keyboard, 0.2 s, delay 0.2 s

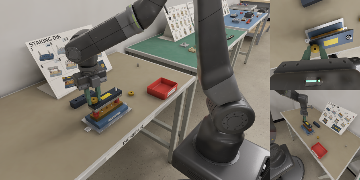R -160 418 578, 1 100 0, 79 -1 62, 29. Base. Camera 544, 0 54 84, 100 0 0

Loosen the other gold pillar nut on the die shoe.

> q23 x29
